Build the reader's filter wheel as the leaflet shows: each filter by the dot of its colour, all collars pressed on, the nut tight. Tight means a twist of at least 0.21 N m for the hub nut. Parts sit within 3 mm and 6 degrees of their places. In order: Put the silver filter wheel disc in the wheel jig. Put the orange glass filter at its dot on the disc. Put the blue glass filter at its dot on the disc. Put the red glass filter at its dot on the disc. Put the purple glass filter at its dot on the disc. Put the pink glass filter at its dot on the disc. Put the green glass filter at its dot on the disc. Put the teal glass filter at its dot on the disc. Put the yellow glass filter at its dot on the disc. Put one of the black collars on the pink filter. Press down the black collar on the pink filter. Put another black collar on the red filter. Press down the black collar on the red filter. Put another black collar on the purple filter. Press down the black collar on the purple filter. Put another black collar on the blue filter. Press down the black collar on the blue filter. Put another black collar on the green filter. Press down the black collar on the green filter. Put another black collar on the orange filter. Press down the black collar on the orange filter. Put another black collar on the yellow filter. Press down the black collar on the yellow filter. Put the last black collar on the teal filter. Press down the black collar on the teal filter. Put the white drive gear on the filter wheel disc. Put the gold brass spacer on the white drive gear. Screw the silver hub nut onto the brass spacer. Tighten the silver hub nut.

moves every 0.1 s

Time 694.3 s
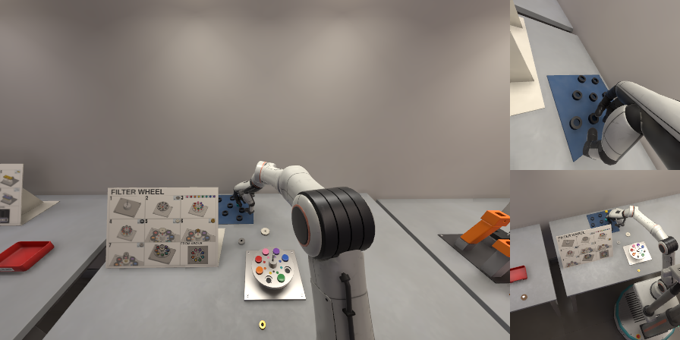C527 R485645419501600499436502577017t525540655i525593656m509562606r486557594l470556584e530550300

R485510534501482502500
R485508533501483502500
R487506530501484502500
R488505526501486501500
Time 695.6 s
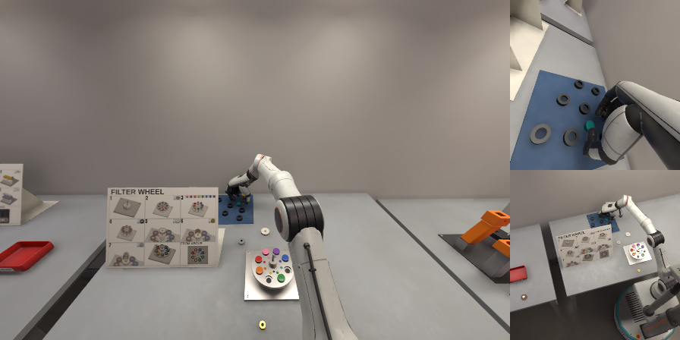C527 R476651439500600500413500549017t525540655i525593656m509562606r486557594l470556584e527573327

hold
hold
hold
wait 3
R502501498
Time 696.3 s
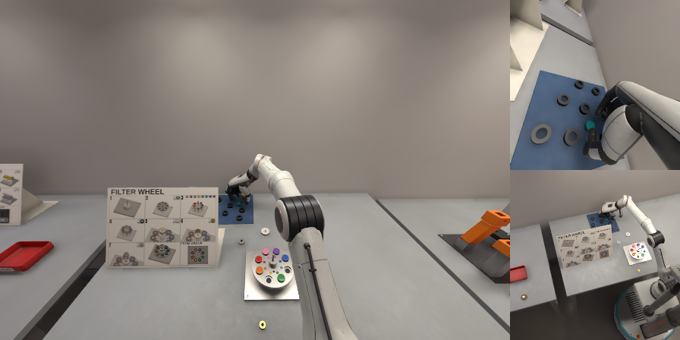C527 R476651439500600500413500549017t525540655i525593656m509562606r486557594l470556584e527573326

R502504497
R502507497
R501508498
R501507499
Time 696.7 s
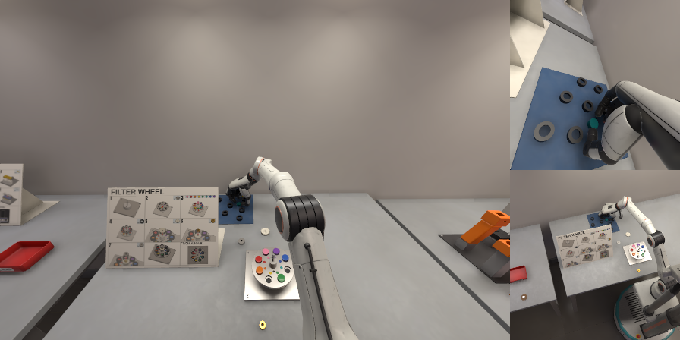C527 R476654438500600500413500549017t525540655i525593656m509562606r486557594l470556584e527573326

R501505500
R501503499
R501501499
hold
R500499499
Rt500505500i500496500
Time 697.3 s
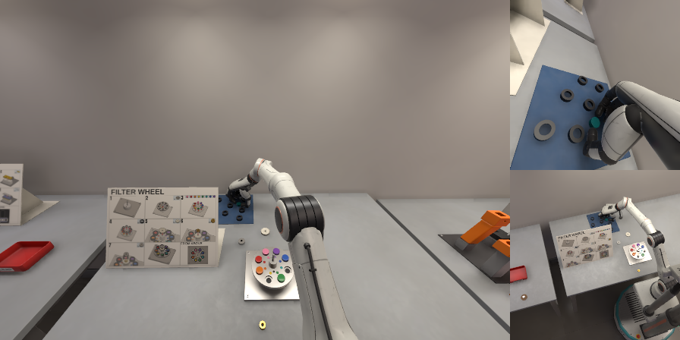C527 R476656439500600500413500549017t525540655i525593656m509562606r486557594l470556584e527573326

hold
Ri500496500
Rt500502500i501496500
Rt500502500i501496500
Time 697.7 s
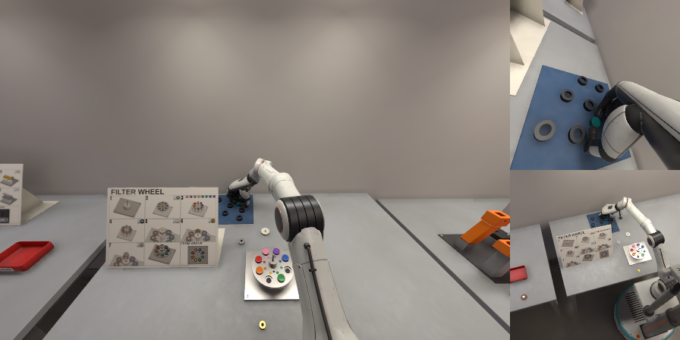C527 R476656438500600500413500549010t525544655i525589656m509562606r486557594l470556584e527573326

Ri500499500
Rt500499499i500499499m500500499r500500499
Rt500501498i500497498m500500496r500500496l500501497
R501498499t500502498m500499495l501500496
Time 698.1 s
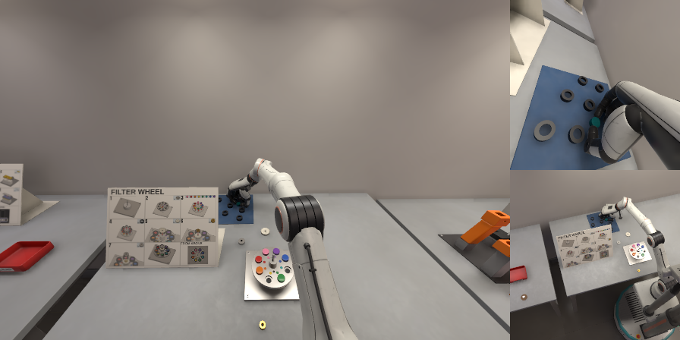C527 R476656438500600500413500549009t525544654i525588656m509562604r486557593l470556584e527573326

R501496499t500504499i500496499m500500495r500500496l501501496
R501493499m500500495r500500496l501501496
R501491499m500500495r500500496
R501490499t501504499i501496499m500500496r500500496l500501497
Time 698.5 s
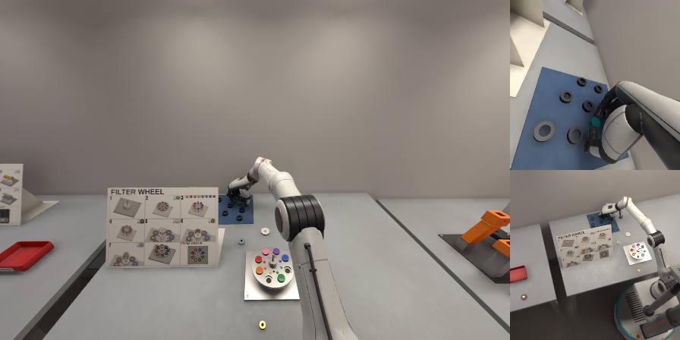C527 R476653438500600500413500549008t524545654i525587656m509562597r486557588l470557578e527573326

R501491499m500500496r500501496l500501497
R501493500m500500496r500501496l500501497
Rm500500496r500501496l500501497
Rm500501496r499501496l500501497
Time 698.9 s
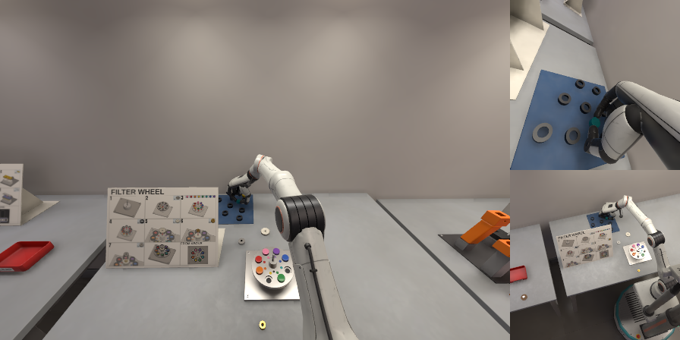C527 R476651439500600500413500549008t525545654i525587656m509562593r486558584l470558575e527572326

hold
hold
R504497492m500502499r500502499
R508495484500501500500
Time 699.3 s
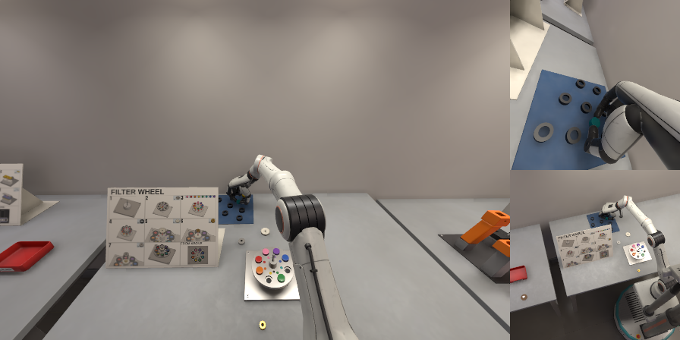C528 R477651437500600500413500549009t525545654i525587656m509563590r486559580l469559573e527571325

R514492474500502500500
R520491464500503500500
R523489456500504500500
R525488452500505499500
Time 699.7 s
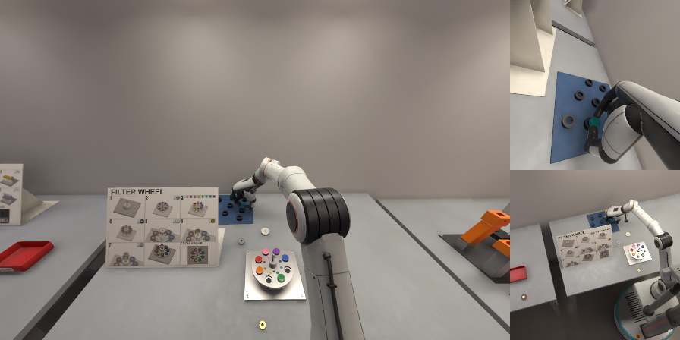C527 R485648423499600501415499553009t525545654i525587656m509564589r486560580l469559573e531556310

R526488451499505499500
R526488450498504500500
R525489452498504499500
R525489452498504499500
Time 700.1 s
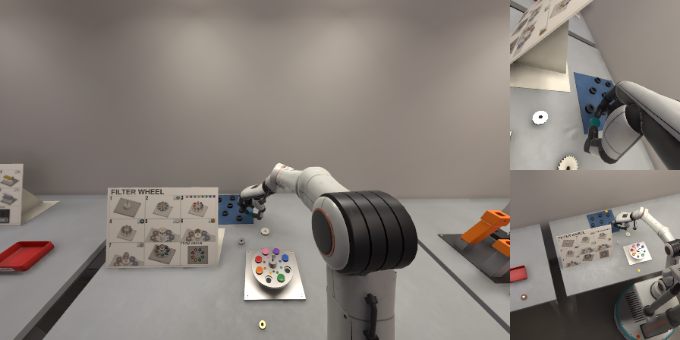C527 R496643402499600501420499559009t525545654i525587656m509564589r486560580l469559573e536544289

R526489450498504499500
R526489451498504499500
R525490451498504499500
R526491451498504499500
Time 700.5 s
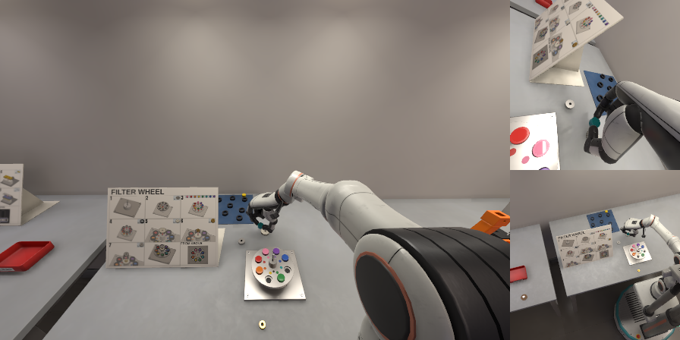C527 R507638381499600502424498565009t525545654i525587656m509564589r486560580l469559573e539538265

R526493451498504499500
R526495451498505500500
R526498451498505499500
R525500452498504499500
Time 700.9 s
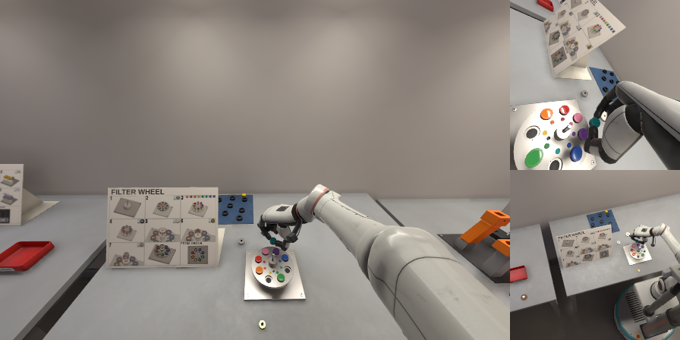C527 R519636360499600502429498571009t525545654i525587656m509564589r486560580l469559573e537539241

R523504455498503499500
R521508461497503499500
R516510472497503499500
R511508482
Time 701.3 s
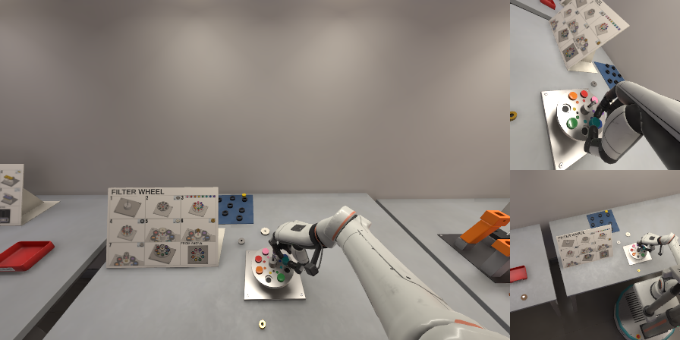C527 R527639344499600502433498574009t525545654i525587656m509564589r486560580l469559573e530545225

R505504492
hold
hold
hold
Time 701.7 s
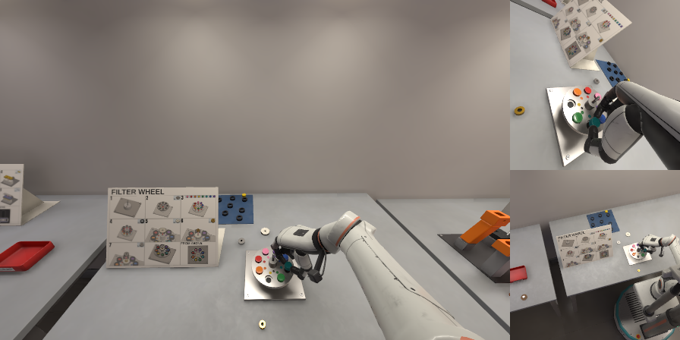C527 R529641341499600501433499575009t525545654i525587656m509564589r486560580l469559573e529545224

hold
hold
hold
R500500501
hold
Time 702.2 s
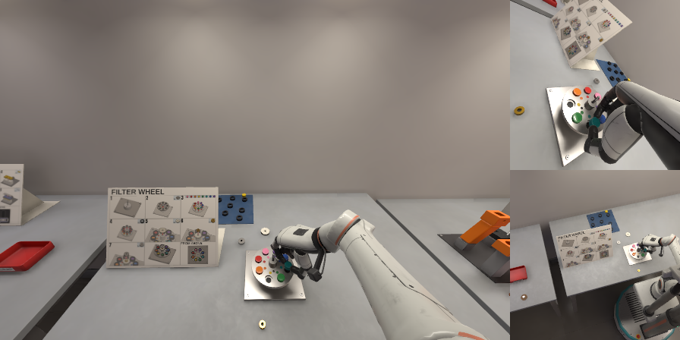C527 R529641341500600500433500575009t525545654i525587656m509564589r486560580l469559573e530545225

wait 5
R500501500
R500503499
R500505499
R500506500
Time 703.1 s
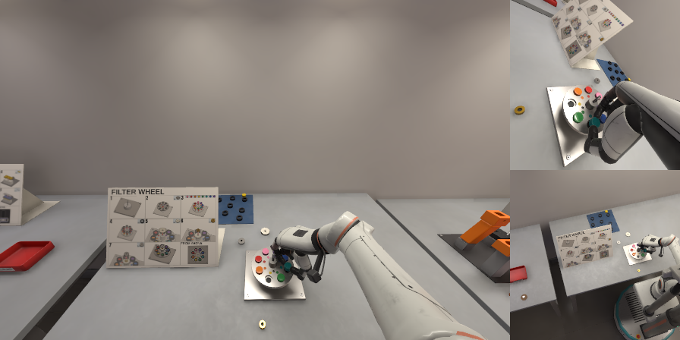C527 R528642341500600500433500575009t525545654i525587656m509564589r486560580l469559573e530545225

R500506500
R500505500t501503500r500501499
R501503500t500501500i500499500
Rt500499500i500501500r500499500
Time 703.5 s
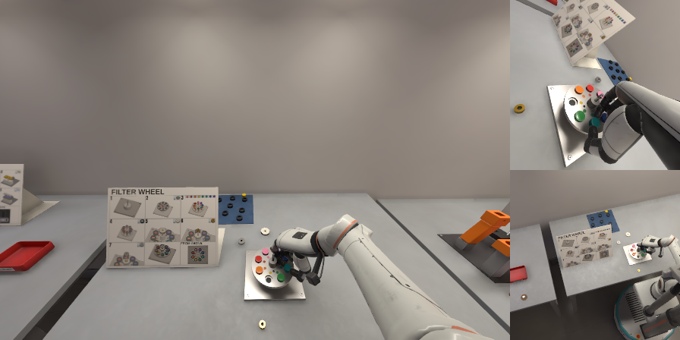C527 R528644341500600500433500574010t525544655i526586656m509564589r486561580l469559573e530544226

Rt500499499i500502500r500499500
Rt500498499i500503500
hold
hold
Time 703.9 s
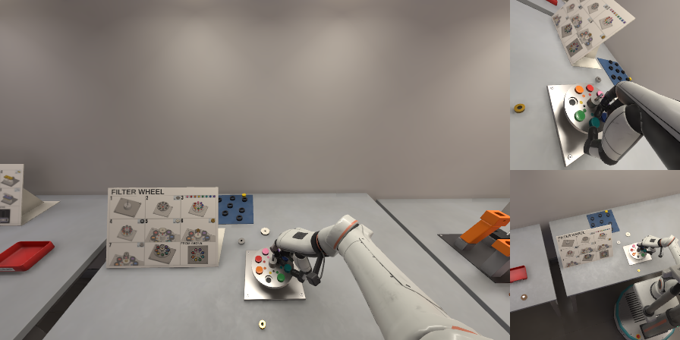C527 R529644341500600500433500574012t525543654i526588656m509564589r486560580l469559573e530544226

R500500500
Ri499502501
hold
R500499500
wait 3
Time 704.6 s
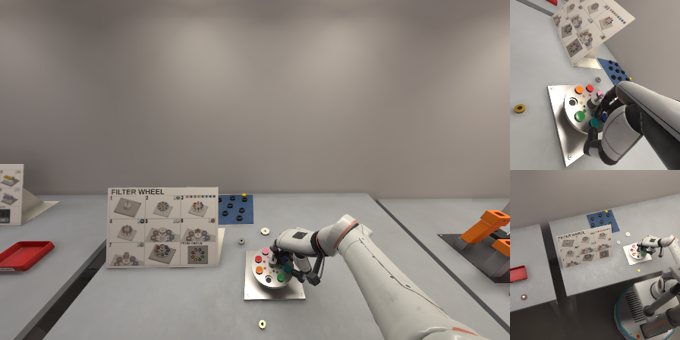C527 R528644341500600500433500575014t525542654i525590656m509564589r486560580l469559573e530544225

R501492500t500498500i500504500
R501484500
R500478500m500498506r500499505l500500503
R500476501t500499501m500497510l500499505
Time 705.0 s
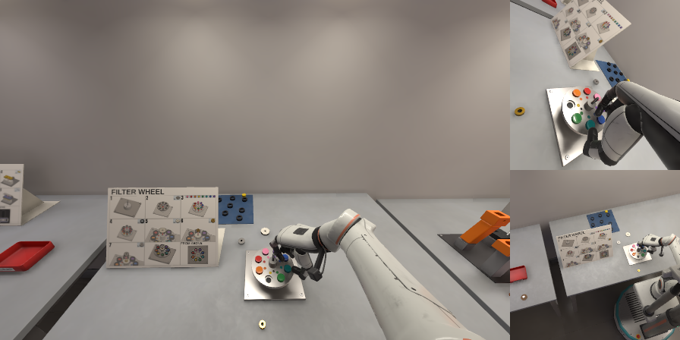C527 R528638341500600500433500575017t525540654i525594657m509564590r486559581l469559573e529545223

R498482506500499499500i500499500m500497511r500496506l501496506
R495489512501498498500m499500509r500499508l501497507
R491497522503496497500m499501506l500500504
R487500532504494496500m500501504l500501504
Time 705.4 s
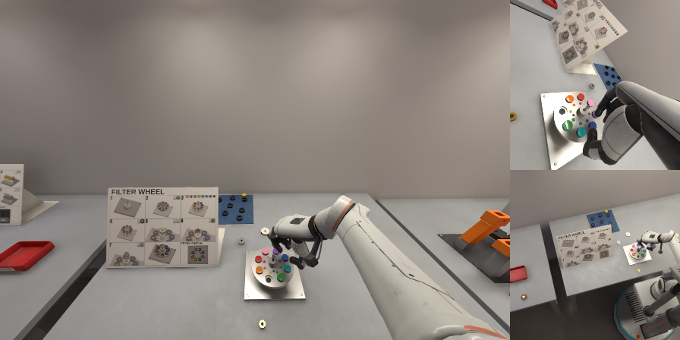C527 R526633346503600503431500572017t525539655i525593657m509562603r486557590l469556581e532544226

R484502540505492495500r500500503l500500503
R482503545507491495500l501500502
R481505547509491495500m500500501l501499501
R481506548509491495500l501499501
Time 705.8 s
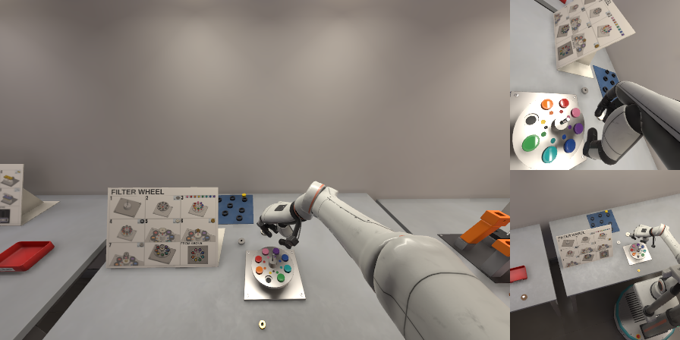C527 R519634366511599511422502563017t525540655i525593657m509562605r486557593l470556584e538539243

R481507547509491496500
R481507547510491496500
R481507546510491496500
R481508547510491496500
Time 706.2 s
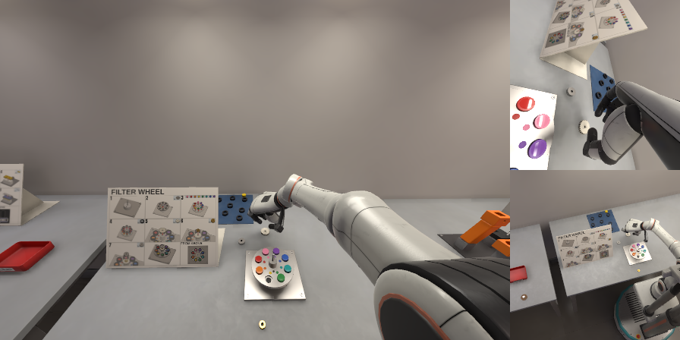C527 R510638387516596524414502552017t525540655i525593657m509562605r486557593l470555585e538538262

R482509547510491497500
R482509547511491497500
R482508548511491497500
R482508547511490497500
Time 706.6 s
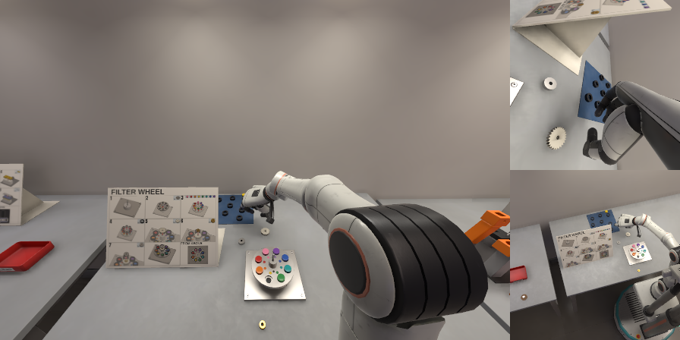C527 R502642409518591538408501540017t525540655i525593657m509562605r486557593l470555585e536541281

R482508547511490498500
R482508547511491498500
R483508546511491498500
R483507546511490499500
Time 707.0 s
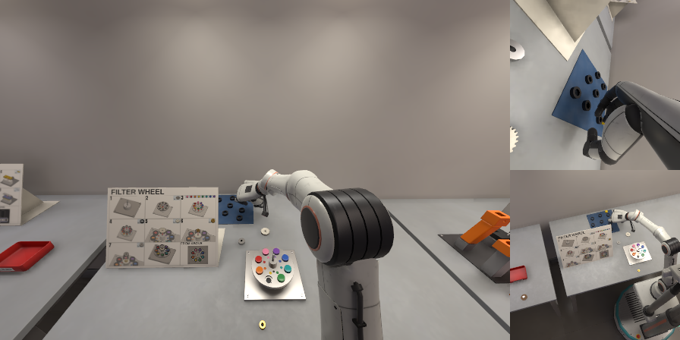C527 R493646430516584552404501526017t525540655i525593657m509562605r486557593l470555585e532548298

R483506547511490499500
R484505547511491500500
R485504543510492500500
R488503538509493500500
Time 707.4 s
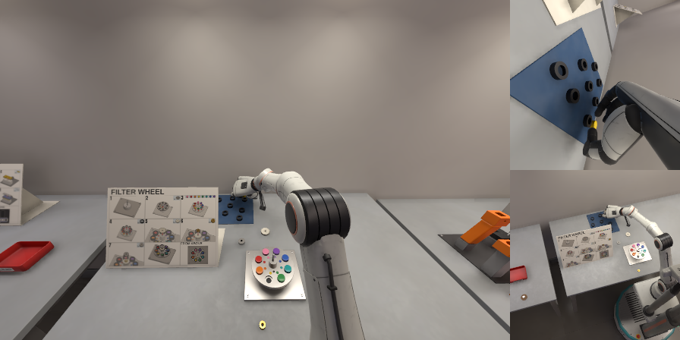C527 R486648449510577563401501515017t525540655i525593657m509562605r486557593l470555585e529559313

R491502527507494500500
R495500517505496501500
R499498508504498501500
hold
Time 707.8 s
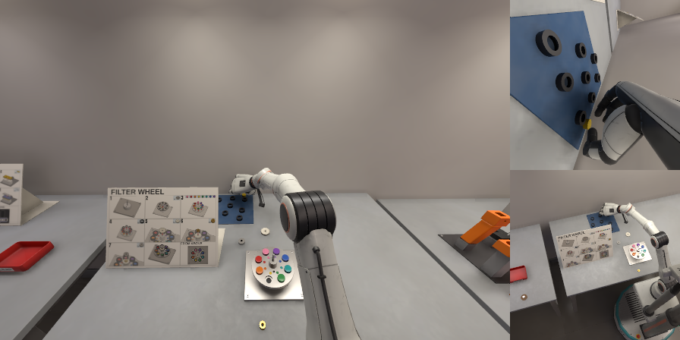C527 R482649460505572569400500507017t525540655i525593657m509562605r486557593l470555585e529565320

hold
hold
hold
hold
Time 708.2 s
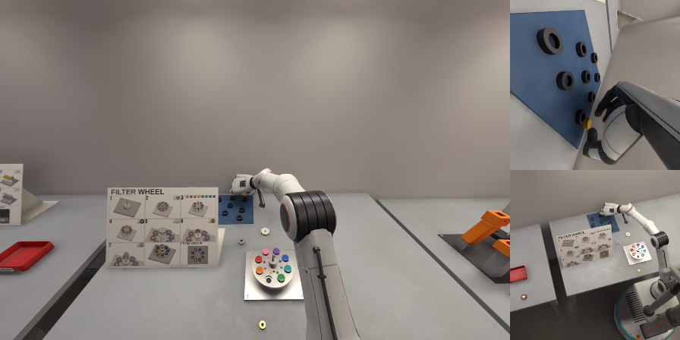C527 R482649460505571570400500507017t525540655i525593657m509562605r486557593l470555585e529565320

hold
hold
R501498498
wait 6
R501499502
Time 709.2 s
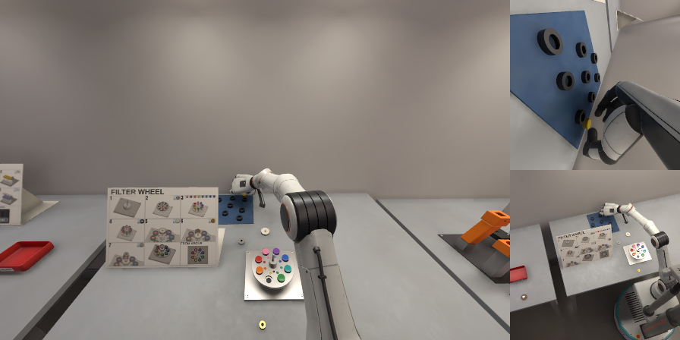C527 R482649460505571570400500507017t525540655i525593657m509562605r486557593l470555585e529565319

R501500505
R502503505
R501504504
R501506503
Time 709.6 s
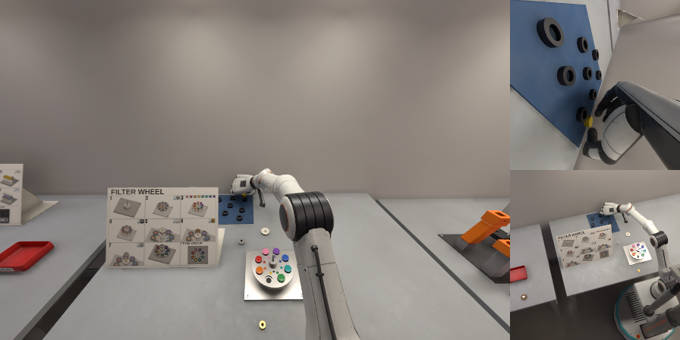C527 R482651462505571570400500507017t525540655i525593657m509562605r486557593l470555585e529567322

R500505501
R500505500
R500505499
R501504499
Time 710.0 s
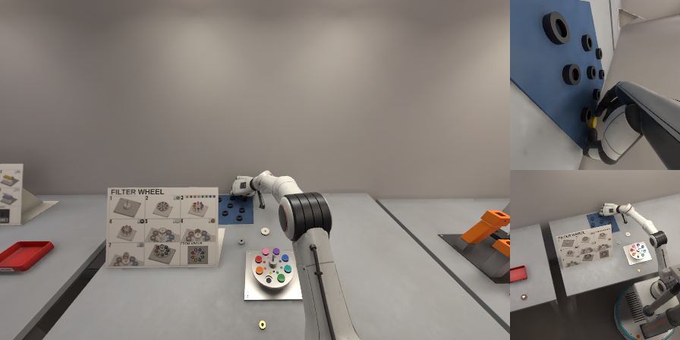C527 R482654462505571570400500507017t525540655i525593657m509562605r486557593l470555585e528568323

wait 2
R501499499
Rt500505500i500495500
hold
Ri500495500
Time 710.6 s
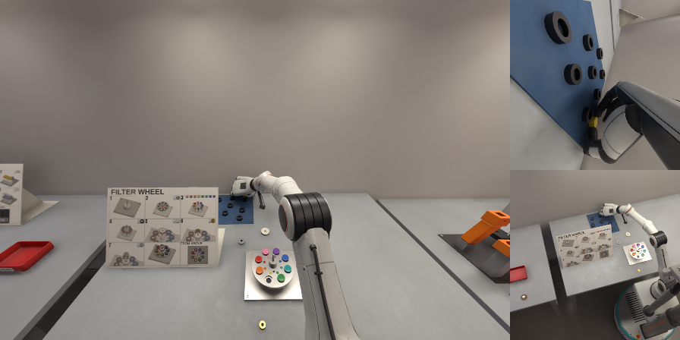C527 R482654462505571570400500507012t525543655i525590657m509562605r486557593l470555585e528568323

Rt500503500i501495500
Ri501495500
Rt500498499i500499499
Rt500500498i500498498m500500497r499500498l500501498
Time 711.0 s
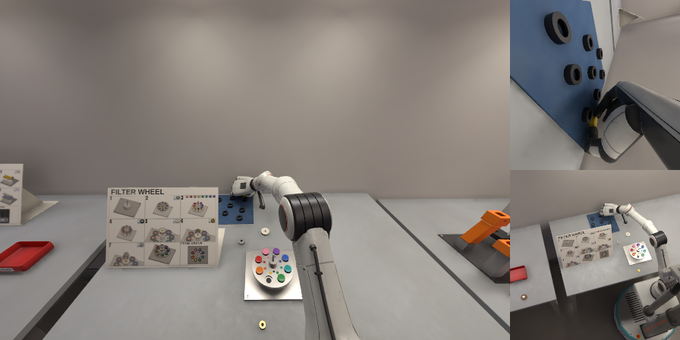C527 R482654462505571570400500507009t525544655i525587657m509562605r486557593l470555585e528568323

Rt500502498i500497498m500499495r499500496l501500496
R501498499t500504499r500500496l501500496
R501496499t500502500i500498500m500500495r500500496l501501496
R501493499m500500496r500501496l500501497
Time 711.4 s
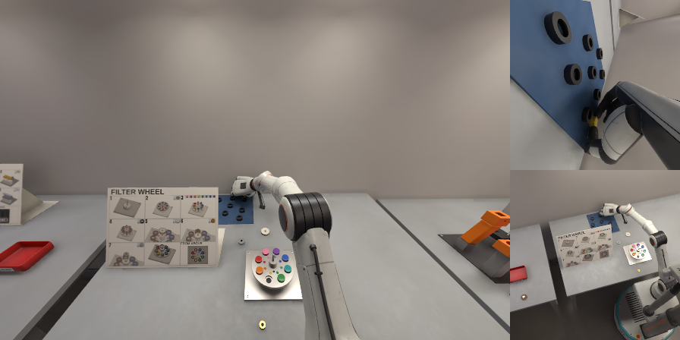C527 R482654462505571570400500507009t524544654i525586656m509561600r486557589l470556580e529568323

R500491499m500501497
R500490499m500501498r500502498
R501490499
R501492498
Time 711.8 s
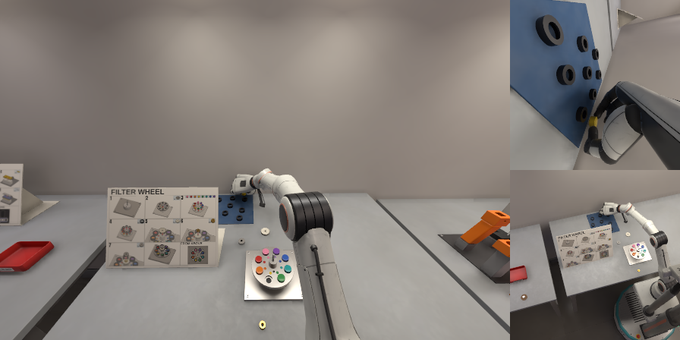C527 R482651462505571570400500507009t524544654i525586657m509562597r486558586l470557578e529567322

hold
hold
hold
R502490493500502500500
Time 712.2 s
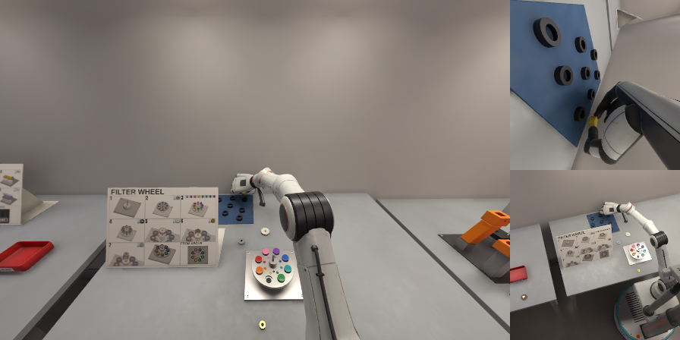C528 R482649462505571570400500508010t524544654i525586657m509563596r486559586l470557578e529567321

R504481485500504500500
R506471474500508500500
R509468466499511500500t501503499l500501499
R510466461500512500500i501497499m500500499r499500499
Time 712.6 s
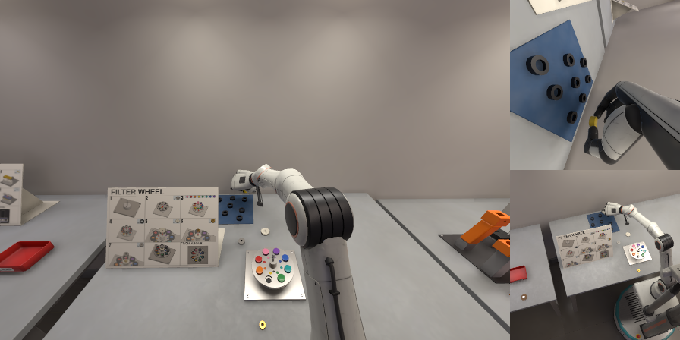C527 R486637450514571569402499520009t525544654i525586657m509563596r486559586l469557578e529556309

R511467459500512499500m500500498r499501498l500501498
R512471460499512499500t500504499i500496498m500500497r499501497l500501497
R512474464499512500500i500496498m500501496r500501497
R511480467499511500500m500501496r500501497l501501497
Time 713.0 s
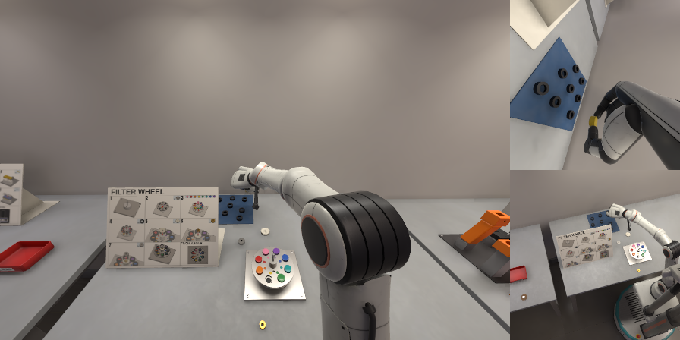C527 R491624434525571566407499537009t525544654i525586656m509563592r486560582l469558575e531544289

R510487472499509499500t501505499i501495499m500501497r500501497
R509493475499508499500m500500498l500501498
R510493475499508499500
R510495475499508499500
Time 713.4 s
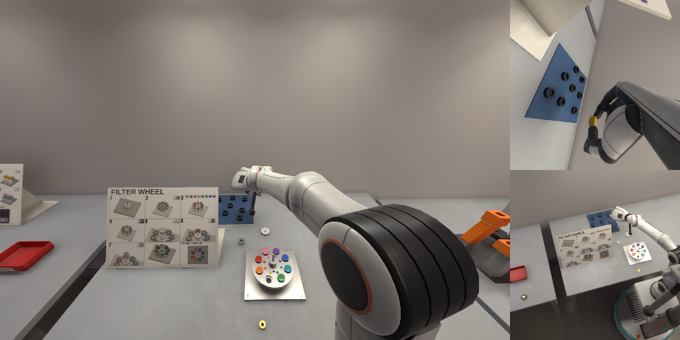C527 R495621422534571562412499548009t525544655i525586657m509563590r486560580l468560573e533540277

R510497476499508500500
R509499477499508500500
R509499477499508499500
R509500475499508499500
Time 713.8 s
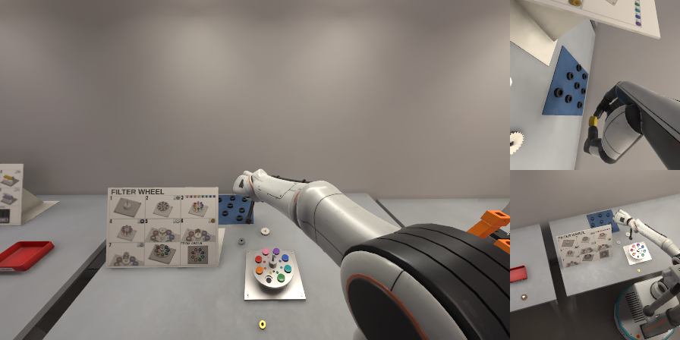C527 R499621412540571557418499558009t525544655i525586657m509563590r486560580l468560573e535539267

R510499472500509499500
R511499469500511499500
R513499465499512500500
R514500459499514500500
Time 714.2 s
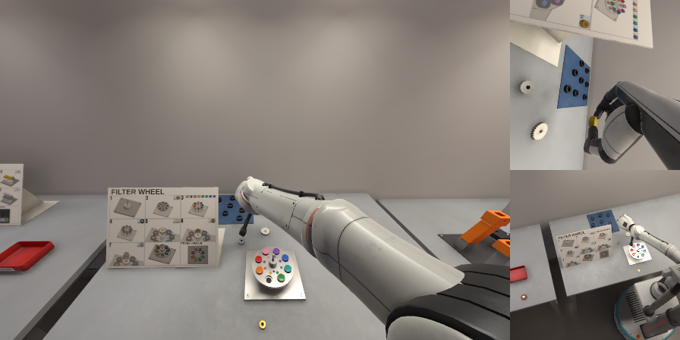C527 R505621397549572550429499570009t525544655i525586657m509563590r486560580l468560573e539538256

R515500453499516499500
R514499452499516499500
R514500450499517499500
R512500450499517499500
